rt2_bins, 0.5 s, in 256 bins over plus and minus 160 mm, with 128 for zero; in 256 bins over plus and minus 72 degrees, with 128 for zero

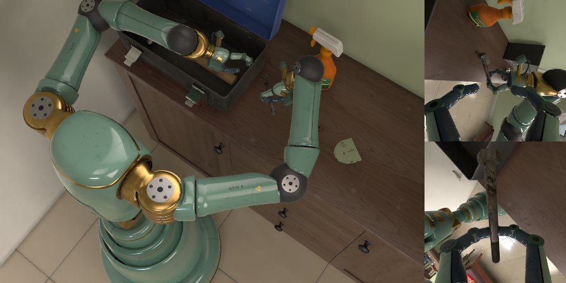R 409 -205 198, -27 38 -89, 64 -62 -46, 3, tips 0 -8 83, 0 5 84. L 418 -126 270, 39 -72 -57, 27 -50 82, 35, tips 0 23 85, 0 -23 85. Camera -65 -473 1337, 25 26 -93, 60 -80 -6

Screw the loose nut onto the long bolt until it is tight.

0 128 161 162 132 141 104 255 128 128 128 128 128 128 128 128 128 128 128 128 148 128 128 128 128 128 128
